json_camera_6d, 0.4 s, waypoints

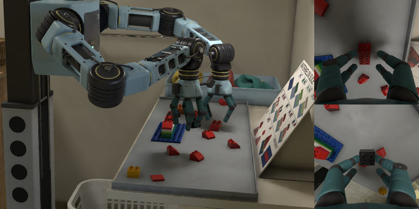R 90 53 1561, -1 97 25, 49 23 -84, 25, tips 18 -19 131, 19 22 130, -19 32 132, -19 -33 132. L 211 41 1820, -3 97 26, 96 10 -26, 45, tips 19 31 131, 19 -31 131, -19 -31 131, -19 31 131. Base. Camera 559, 3 -97 -26
{"right": {"position": [0.090, 0.053, 1.561], "rotation": [0.872, -0.114, 0.475, 0.489, 0.228, -0.842], "gripper": 0.025, "thumb": [0.018, -0.019, 0.131], "index": [0.019, 0.022, 0.130], "middle": [-0.019, 0.032, 0.132], "ring": [-0.019, -0.033, 0.132]}, "left": {"position": [0.211, 0.041, 1.820], "rotation": [0.277, -0.240, 0.930, 0.960, 0.099, -0.260], "gripper": 0.045, "thumb": [0.019, 0.031, 0.131], "index": [0.019, -0.031, 0.131], "middle": [-0.019, -0.031, 0.131], "ring": [-0.019, 0.031, 0.131]}, "base": [0.000, 0.000, 0.000]}

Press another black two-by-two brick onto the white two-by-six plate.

{"right": {"position": [0.055, 0.029, 1.645], "rotation": [0.532, -0.214, 0.820, 0.847, 0.152, -0.510], "gripper": 0.010, "thumb": [0.018, 0.007, 0.120], "index": [0.019, -0.020, 0.105], "middle": [-0.019, 0.032, 0.132], "ring": [-0.019, -0.033, 0.132]}, "left": {"position": [0.211, 0.041, 1.820], "rotation": [0.277, -0.240, 0.930, 0.960, 0.099, -0.260], "gripper": 0.045, "thumb": [0.019, 0.031, 0.131], "index": [0.019, -0.031, 0.131], "middle": [-0.019, -0.032, 0.131], "ring": [-0.019, 0.031, 0.131]}, "base": [0.000, 0.000, 0.000]}
